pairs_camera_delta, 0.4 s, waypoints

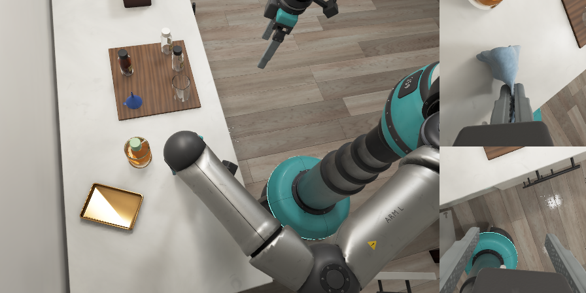R 108 -234 724, -24 37 90, 18 -89 41, 80. L -67 24 708, -6 7 100, 24 -97 8, 3. Camera 765, 11 -40 -91

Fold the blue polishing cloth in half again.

R: position x=+0 y=+0 z=+0 | L: position x=+3 y=+3 z=+0 rotation rx=+8.9 ry=-3.6 rz=-10.8 grip=-3
